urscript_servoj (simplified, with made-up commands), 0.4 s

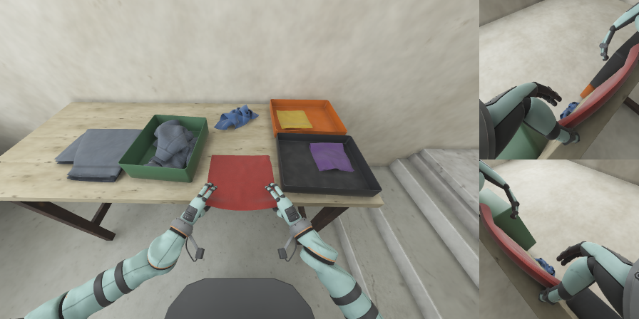R joints -9 22 -25 124 -23 -8 39, 417 -106 827, 73 35 -58, 52 25 81, 61, tips 13 2 105, 17 76 106, 3 76 105. L joints 8 43 -47 125 -59 -37 104, 416 97 828, 73 -36 -58, -52 26 -81, 62, tips 12 -2 105, 18 -76 105, 3 -76 105. Torso joints 206. Base. Head 0 40. Camera 163 0 1326, 64 0 -76, 0 -100 0
right: servoj([-0.1493, 0.3885, -0.4328, 2.1580, -0.3989, -0.1436, 0.6748])
right: rq_move(61)
right: set_thumb([0.013, 0.002, 0.105])
right: set_index([0.017, 0.076, 0.106])
right: set_middle([0.003, 0.076, 0.105])
left: servoj([0.1334, 0.7586, -0.8156, 2.1763, -1.0274, -0.6462, 1.8095])
left: rq_move(60)
left: set_thumb([0.012, -0.002, 0.105])
left: set_index([0.018, -0.076, 0.105])
left: set_middle([0.003, -0.076, 0.105])
set_torso([0.206])
set_base([0.000, 0.000, 0.0000])
set_head([-0.0002, 0.6988])

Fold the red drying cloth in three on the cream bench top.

right: servoj([-0.1802, 0.3575, -0.4203, 2.1114, -0.4371, -0.0646, 0.6442])
right: rq_move(154)
right: set_thumb([0.013, 0.018, 0.105])
right: set_index([0.017, 0.061, 0.106])
right: set_middle([0.003, 0.059, 0.105])
left: servoj([0.1025, 0.7427, -0.8140, 2.1344, -1.1234, -0.6183, 1.8775])
left: rq_move(145)
left: set_thumb([0.013, -0.014, 0.105])
left: set_index([0.018, -0.059, 0.105])
left: set_middle([0.003, -0.059, 0.106])
